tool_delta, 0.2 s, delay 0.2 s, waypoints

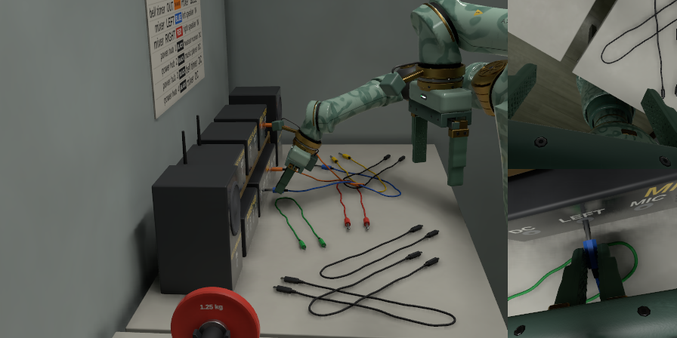R 45 574 1680, -49 87 7, 14 0 99, 12. L 261 320 1010, 0 100 0, -21 0 98, 110. Base. Camera 622, -1 30 95, 100 4 0

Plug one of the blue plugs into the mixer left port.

R509500505501500500488 L499500499500500500500 B500500500
